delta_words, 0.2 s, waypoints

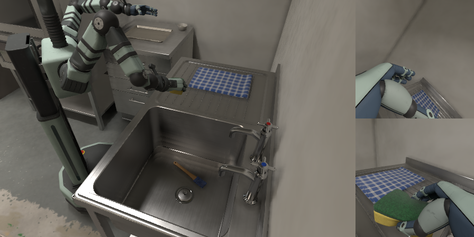R -1 611 918, 10 73 68, 99 -13 0, 35, tips 13 12 105, 18 61 106, 3 58 106, -11 55 103. L -163 399 1329, 64 6 -77, -77 -5 -64, 81, tips 13 10 103, 18 -89 104, 3 -89 105, -11 -90 102. Camera 995, 0 66 75, 100 0 0

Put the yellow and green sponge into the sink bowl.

R left 2 down 2 near 56 tipnear 1 cw 8 tipleft 1 close 15t500509499i500495500m500497499r501497500 L right 0 tipaway 0
